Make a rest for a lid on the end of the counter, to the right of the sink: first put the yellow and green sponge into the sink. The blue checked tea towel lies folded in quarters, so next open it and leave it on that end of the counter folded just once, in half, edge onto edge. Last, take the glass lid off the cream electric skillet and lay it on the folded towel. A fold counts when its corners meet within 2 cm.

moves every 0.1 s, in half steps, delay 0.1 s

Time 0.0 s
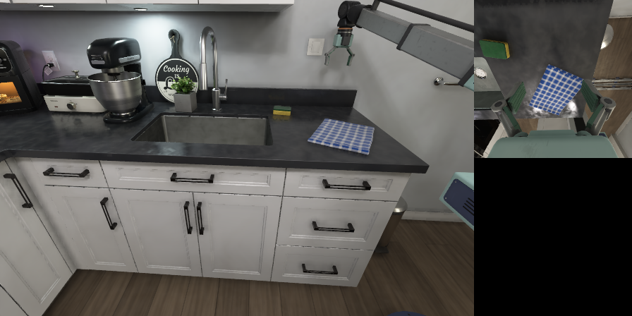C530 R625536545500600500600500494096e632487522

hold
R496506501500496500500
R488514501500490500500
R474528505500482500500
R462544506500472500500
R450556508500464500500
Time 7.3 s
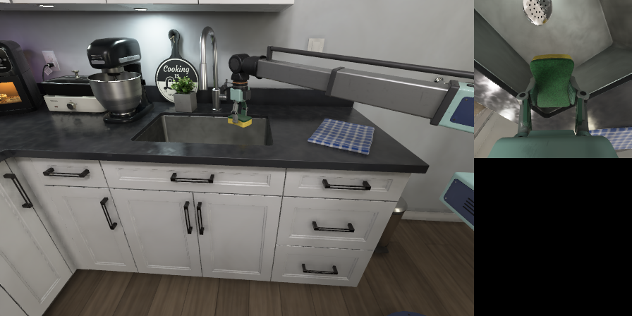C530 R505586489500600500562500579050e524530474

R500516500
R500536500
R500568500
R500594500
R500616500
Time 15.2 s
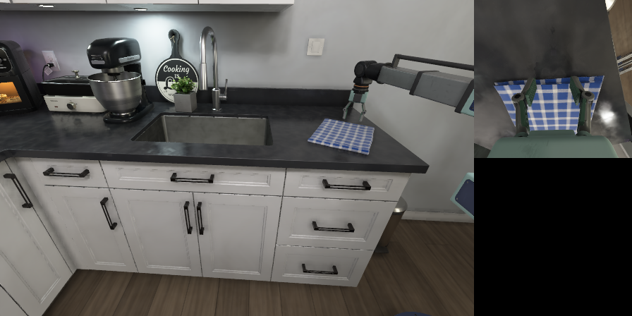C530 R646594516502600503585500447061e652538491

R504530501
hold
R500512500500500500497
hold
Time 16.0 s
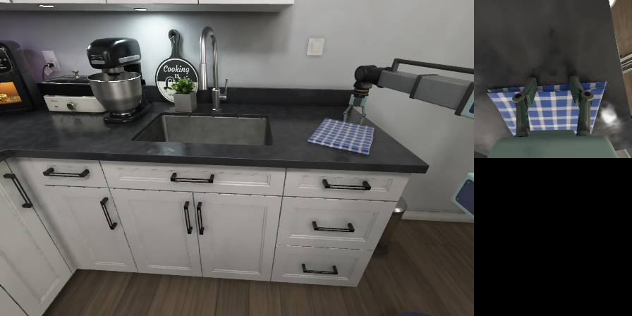C530 R648598516502600503584500446059e653541491

R500510500
R498506501
R487506506500494500500
R473506514500488500500
R446506523500476500500
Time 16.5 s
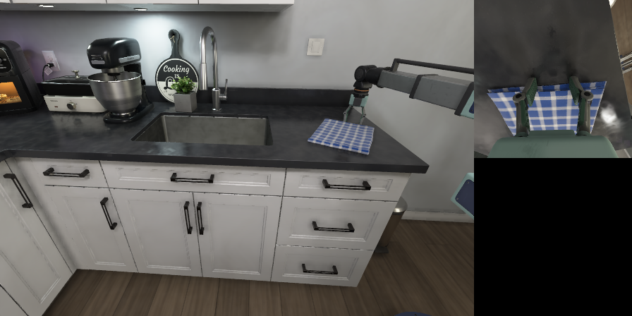C530 R647598516502600502584500446059e653541491

R425506527502466501500
R407506524502458501500
R400506514501454502500
R396508494500454500500
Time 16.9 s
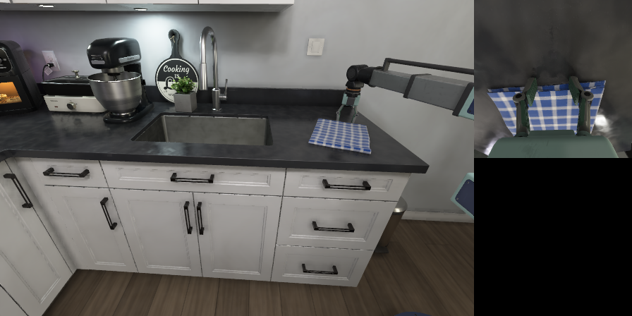C530 R638598520502600503592500460059e645541494

R400508476500458500500
R411506450501464502500
R427506433501472502500
R450506427501480502500
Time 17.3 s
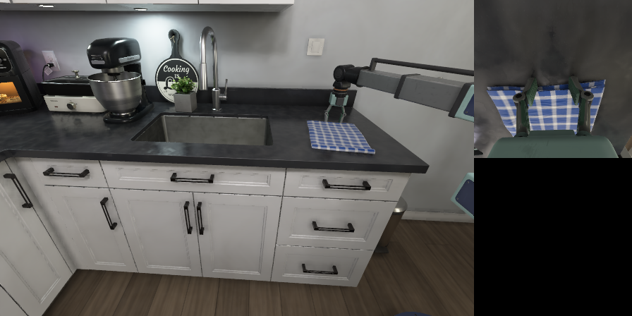C530 R622598518501600503599499483059e631541493

R470506431
R485508454
R495508474
hold
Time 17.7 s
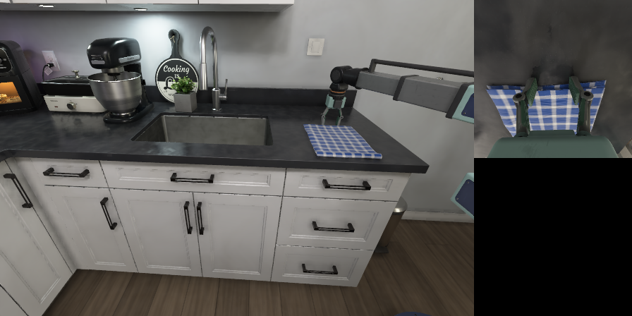C530 R616598507501600504600500492059e626541482

hold
hold
hold
R498506480
R497506459
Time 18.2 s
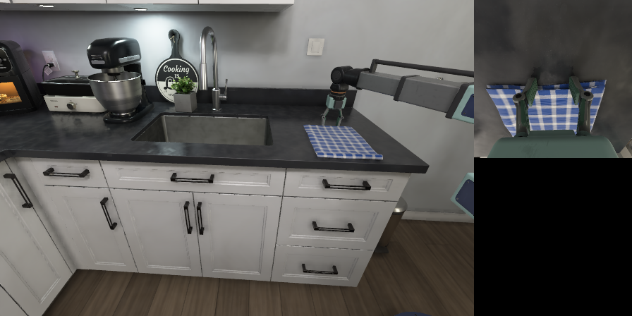C530 R616598506500600504600500492059e626541482

R494506427
R493506402
R493508386
R493506379
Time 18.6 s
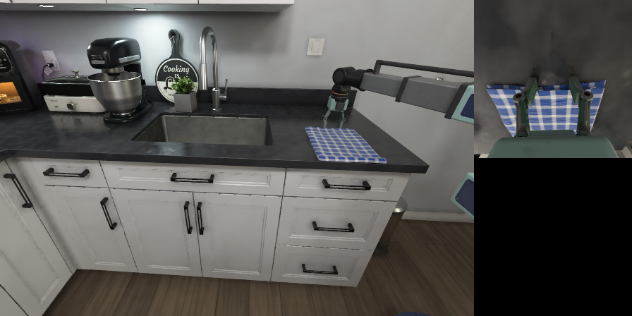C530 R615598497500600504600500492059e626541473

R494506377
R494506377
R494506381
R495506385
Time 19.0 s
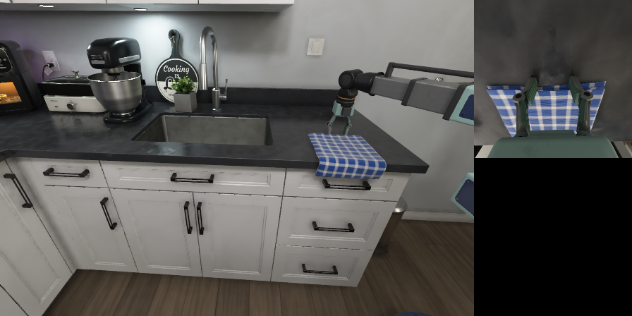C530 R614598478500600504600500492059e626541455

R494506391
R495506395
R495506400
R495506402
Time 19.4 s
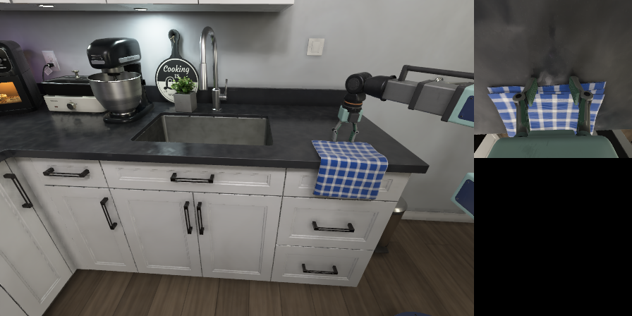C530 R613598461500600504600500492059e627541438

R495506402
R495506402
R494506412
R496506426
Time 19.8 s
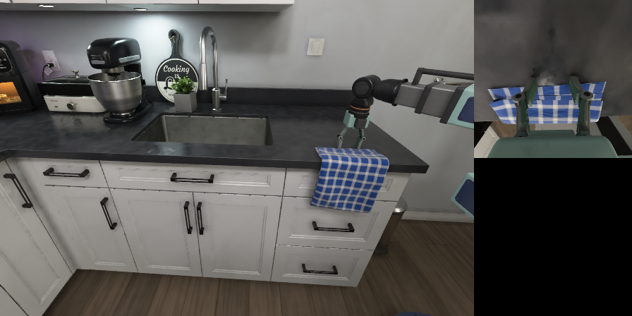C530 R612598445500600504600500492059e627541424

R497508453
R499510473
hold
hold
